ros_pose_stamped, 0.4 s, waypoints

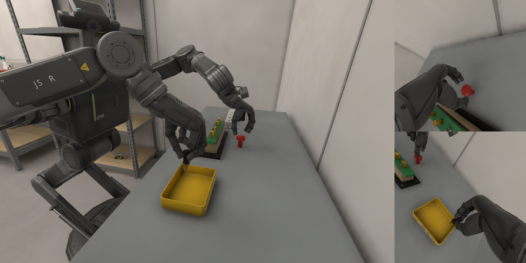R 572 -232 143, 0 0 -100, 90 43 -1, 4, tips 14 36 124, 23 56 125, 6 55 126, -10 43 56, -22 42 51. L 649 111 73, 0 0 -100, -65 -76 0, 43, tips 15 -17 124, 24 -75 126, 6 -75 125, -10 -40 67, -21 -39 59. Base. Camera 726 -554 351, -33 85 -40, 93 36 0
right_pose: {position: {x: 0.5720, y: -0.2317, z: 0.1434}, orientation: {x: -0.533, y: -0.846, z: 0.003, w: 0.001}}
right_gripper: {position: 0.0043}
right_thumb: {thumb_x: 0.0141, thumb_y: 0.0363, thumb_z: 0.1238}
right_index: {index_x: 0.0235, index_y: 0.0560, index_z: 0.1249}
right_middle: {middle_x: 0.0059, middle_y: 0.0553, middle_z: 0.1257}
right_ring: {ring_x: -0.0099, ring_y: 0.0432, ring_z: 0.0557}
right_little: {little_x: -0.0219, little_y: 0.0422, little_z: 0.0511}
left_pose: {position: {x: 0.6489, y: 0.1113, z: 0.0727}, orientation: {x: -0.938, y: 0.346, z: 0.000, w: 0.003}}
left_gripper: {position: 0.0430}
left_thumb: {thumb_x: 0.0150, thumb_y: -0.0170, thumb_z: 0.1244}
left_index: {index_x: 0.0235, index_y: -0.0749, index_z: 0.1255}
left_middle: {middle_x: 0.0062, middle_y: -0.0751, middle_z: 0.1252}
left_ring: {ring_x: -0.0100, ring_y: -0.0403, ring_z: 0.0666}
left_little: {little_x: -0.0210, little_y: -0.0392, little_z: 0.0592}
base: {forward: 0.0000, left: 0.0000, turn_left: 0.000}

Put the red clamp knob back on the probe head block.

right_pose: {position: {x: 0.5719, y: -0.2317, z: 0.1436}, orientation: {x: -0.533, y: -0.846, z: 0.003, w: 0.001}}
right_gripper: {position: 0.0000}
right_thumb: {thumb_x: 0.0139, thumb_y: 0.0463, thumb_z: 0.1204}
right_index: {index_x: 0.0222, index_y: 0.0501, index_z: 0.1229}
right_middle: {middle_x: 0.0055, middle_y: 0.0494, middle_z: 0.1235}
right_ring: {ring_x: -0.0100, ring_y: 0.0435, ring_z: 0.0556}
right_little: {little_x: -0.0213, little_y: 0.0415, little_z: 0.0517}
left_pose: {position: {x: 0.6486, y: 0.1116, z: 0.0548}, orientation: {x: -0.938, y: 0.347, z: -0.002, w: 0.002}}
left_gripper: {position: 0.0370}
left_thumb: {thumb_x: 0.0145, thumb_y: -0.0190, thumb_z: 0.1239}
left_index: {index_x: 0.0235, index_y: -0.0742, index_z: 0.1250}
left_middle: {middle_x: 0.0062, middle_y: -0.0742, middle_z: 0.1247}
left_ring: {ring_x: -0.0099, ring_y: -0.0403, ring_z: 0.0656}
left_little: {little_x: -0.0212, little_y: -0.0393, little_z: 0.0598}
